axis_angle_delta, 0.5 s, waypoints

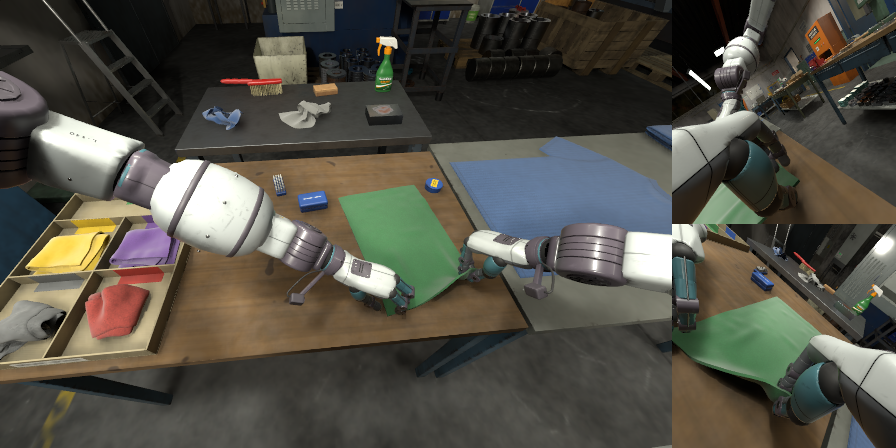R 480 -369 845, 0 0 -100, 93 37 0, 0, tips 24 46 154, 32 65 156, 7 61 153. L 421 -149 833, -13 -40 -91, 28 86 -42, 32, tips 22 -31 154, 30 -83 154, 6 -83 154. Base. Head -6 50. Camera 205 -8 1407, 63 -6 -77, -10 -100 0

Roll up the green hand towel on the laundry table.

right position: 0.0 0.0 0.0; thumb: 0.1 3.2 -1.3; index: -0.3 -2.2 -0.9; middle: 0.0 -0.7 -0.3
left position: 0.0 -0.2 0.6; rotation: 0.47 -0.04 0.88 5.8; gripper: 3.0; thumb: 0.0 -0.1 0.0; index: 0.0 -0.1 0.0; middle: 0.0 0.0 0.0
base: 0.0 0.0 0.0
